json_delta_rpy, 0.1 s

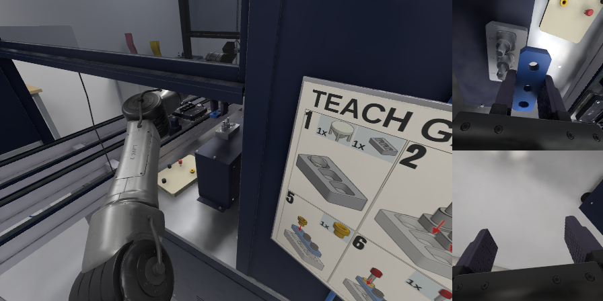R 221 -130 629, 0 0 -100, 0 100 0, 94. L 208 838 1081, 0 0 -100, -81 59 0, 32. Base. Head 85 33. Camera 168 89 1378, 7 84 -54, 100 -9 0

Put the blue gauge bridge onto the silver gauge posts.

{"left": {"position": {"x": 0.7, "y": -0.1, "z": -0.2}, "grip": 0.00}}
